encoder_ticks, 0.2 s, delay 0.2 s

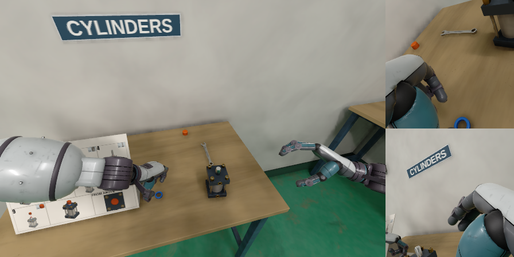R joints 105 92 -120 106 16 49 100, 507 -388 1050, 0 90 -43, 85 22 48, 88, tips 21 4 153, 30 112 155, 6 112 154. L joints 110 50 -122 127 33 -47 73, 562 101 906, -1 0 -100, -87 49 1, 28, tips 24 -25 133, 25 -92 136, 8 -54 93. Torso joints 519. Base. Camera 173 -8 1505, 79 -7 -61, -9 -100 0
3240,3100,678,3251,2235,2609,3184,88,21,4,153,30,112,155,6,112,154,3297,2621,658,3490,2428,1516,2878,28,24,-25,133,25,-92,136,8,-54,93,519,0,0,2048

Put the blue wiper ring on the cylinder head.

3237,3097,675,3249,2238,2610,3181,88,21,3,153,30,112,155,6,113,154,3284,2617,655,3483,2413,1519,2884,28,24,-25,133,25,-92,135,8,-54,93,520,0,0,2048
